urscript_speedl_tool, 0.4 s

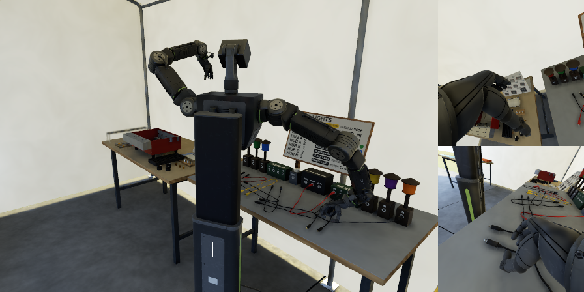R 502 708 1200, -37 87 -34, -68 0 73, 15, tips 14 20 91, 14 59 91, 5 37 63, -8 34 56, -18 33 50. L -65 105 1854, 0 100 0, -38 0 -93, 81, tips 13 10 103, 18 -89 104, 3 -90 105, -11 -90 102, -24 -88 86. Base. Camera 1570, 0 28 96, 100 0 0

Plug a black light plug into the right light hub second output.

speedl(in_tool([0.003, 0.008, 0.011, 0.07, 0.00, -0.13]), a=5) # right
rq_move(206) # right
set_thumb([0.000, 0.000, 0.000]) # right
set_index([0.000, 0.000, 0.000]) # right
set_middle([0.000, 0.000, 0.000]) # right
set_ring([0.000, 0.000, 0.000]) # right
set_little([0.000, 0.000, 0.000]) # right
speedl(in_tool([0.000, 0.000, 0.000, 0.00, 0.00, 0.00]), a=5) # left
rq_move(0) # left
set_thumb([0.000, 0.000, 0.000]) # left
set_index([0.000, 0.000, 0.000]) # left
set_middle([0.000, 0.000, 0.000]) # left
set_ring([0.000, 0.000, 0.000]) # left
set_little([0.000, 0.000, 0.000]) # left
set_base([0.000, 0.000, 0.000])
